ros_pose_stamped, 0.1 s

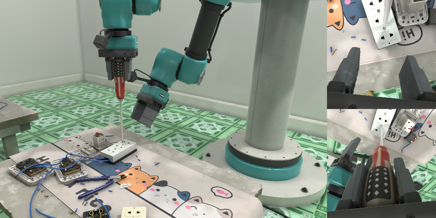R 686 -113 520, 0 0 -100, 70 -71 0, 35. L 623 -101 380, 55 -4 -83, -23 -97 -10, 56. Camera 1073 484 660, -64 -70 -32, -74 67 1
right_pose: {position: {x: 0.6858, y: -0.1129, z: 0.5201}, orientation: {x: 0.925, y: 0.379, z: 0.000, w: 0.001}}
right_gripper: {position: 0.0347}
left_pose: {position: {x: 0.6228, y: -0.1014, z: 0.3800}, orientation: {x: -0.949, y: 0.127, z: -0.289, w: 0.016}}
left_gripper: {position: 0.0560}

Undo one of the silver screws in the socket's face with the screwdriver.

right_pose: {position: {x: 0.6860, y: -0.1125, z: 0.5208}, orientation: {x: 0.988, y: 0.158, z: 0.000, w: 0.001}}
right_gripper: {position: 0.0001}
left_pose: {position: {x: 0.6229, y: -0.1014, z: 0.3798}, orientation: {x: -0.949, y: 0.127, z: -0.289, w: 0.016}}
